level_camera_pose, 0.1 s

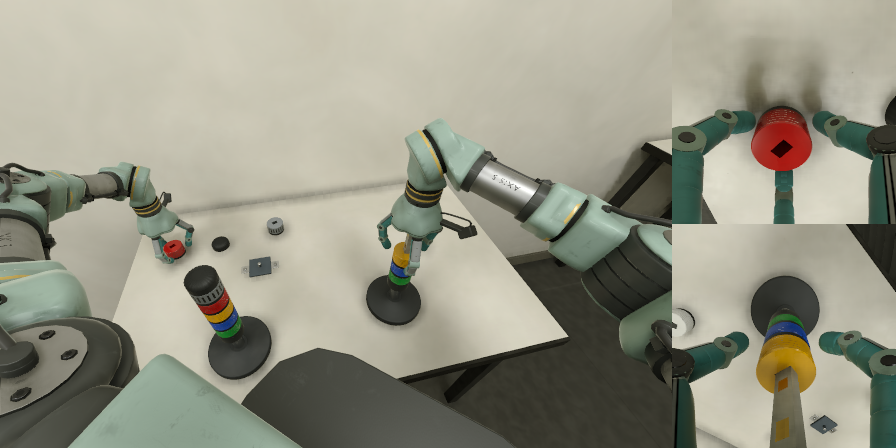R 147 462 375, 1 100 0, -91 0 -43, 70, tips 0 -43 146, 37 21 147, -38 22 147. L -465 630 527, 0 100 0, 82 0 57, 59, tips 0 37 147, 32 -18 147, -33 -19 147. Base. Head 28 45. Camera 1394, 0 71 70, 100 0 0
R537615344501600500409500457070t500500500i500500500m500500500 L384657382500600500582500557059t500500500i500500500m500500500 B500500500 E500500

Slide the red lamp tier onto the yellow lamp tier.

R537616344501600500409500458081t500495500i505503500m495503500 L384658382500600500582500557049t500495500i495503500m505503500
